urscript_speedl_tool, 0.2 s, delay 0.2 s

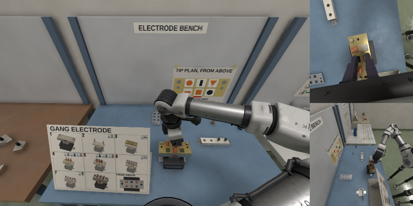R 103 444 292, 29 96 0, -1 1 -100, 18. Base. Camera 629, 0 63 78, 100 0 0

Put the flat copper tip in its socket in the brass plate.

speedl(in_tool([0.151, -0.138, 0.109, 0.05, -0.05, -0.20]), a=5)
rq_move(201)
set_base([0.000, 0.000, 0.00])
